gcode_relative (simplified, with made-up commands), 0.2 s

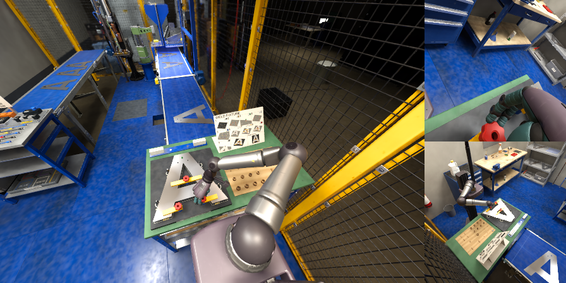R 339 85 88, 0 0 -100, -50 86 0, 33, tips 8 23 123, 26 68 125, 6 72 125, -10 43 56, -22 42 51. Base. Camera 18 129 896, 66 -20 -72, -29 -96 0

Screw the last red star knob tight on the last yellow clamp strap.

G91 G1 X0.0 Y0.0 Z0.0 A0.0 B0.0 C0.0 S36.8
M100 (thumb) -5.2 -13.5 1.2
M100 (index) 1.5 8.1 1.1
M100 (middle) -0.2 8.3 1.2
